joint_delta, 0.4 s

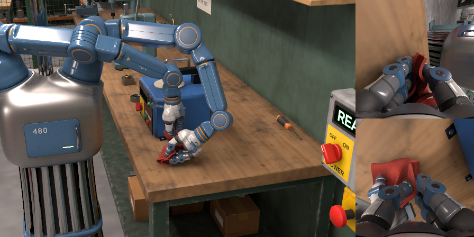R joints -62 104 27 41 -38 58 -51, 178 430 952, -7 7 -99, -73 68 10, 0, tips 0 -13 118, 15 8 120, -17 7 119. L joints 73 68 21 77 -16 72 28, 248 404 889, -22 -76 -61, -17 -59 79, 1, tips 0 13 118, 13 -11 121, -17 -10 120. Torso joints 362. Camera 1710 8 1682, -88 25 -40, 27 96 0

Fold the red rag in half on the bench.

R531529582490407514501500t500514490i500489495m501490495 L507505523511494486530499t500485491i502512494m502511495
